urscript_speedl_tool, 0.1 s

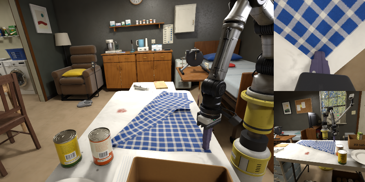R 241 405 453, 0 100 0, 87 0 49, 0. Camera 419, -2 34 94, 100 6 0

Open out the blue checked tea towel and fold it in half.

speedl(in_tool([0.000, 0.000, 0.000, 0.00, 0.00, 0.00]), a=5)
rq_move(255)
